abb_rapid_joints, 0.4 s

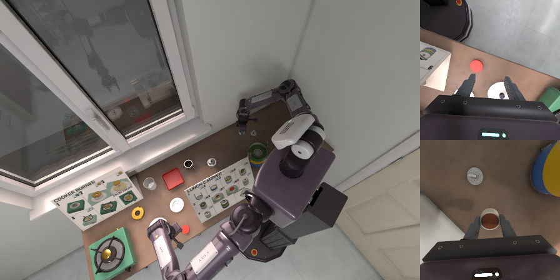R joints 82 50 -122 79 -51 1 81, 482 -352 878, 1 0 -100, -64 77 0, 43. L joints 82 85 -116 100 -56 -6 98, 345 461 922, 0 0 -100, 9 100 0, 66. Torso joints 880. Base. Camera 52 351 2118, 39 -34 -85, -75 -65 -8
T_ROB_R: MoveAbsJ [82.0,50.1,-122.4,79.2,-50.7,1.3,81.2], vmax, fine, tool0;
T_ROB_R: g_MoveTo 42.6;
T_ROB_L: MoveAbsJ [82.1,85.2,-116.2,100.3,-56.4,-6.3,98.1], vmax, fine, tool0;
T_ROB_L: g_MoveTo 65.6;
Set_torso [879.9];
Set_base [0.0,0.0,0.0];

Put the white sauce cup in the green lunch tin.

T_ROB_R: MoveAbsJ [92.6,62.0,-121.4,101.8,-61.1,-4.6,88.2], vmax, fine, tool0;
T_ROB_R: g_MoveTo 38.8;
T_ROB_L: MoveAbsJ [81.9,84.9,-116.4,100.1,-56.1,-6.2,98.1], vmax, fine, tool0;
Set_torso [881.6];
